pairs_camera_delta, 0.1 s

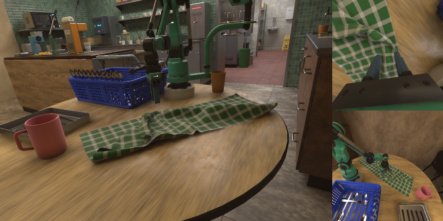R -37 -43 683, 8 93 36, -29 -33 90, 28. Camera 278, -8 -93 -36

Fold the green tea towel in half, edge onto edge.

position x=-2 y=+1 z=-14 rotation rx=+0.7 ry=+8.4 rz=+3.3 grip=+1
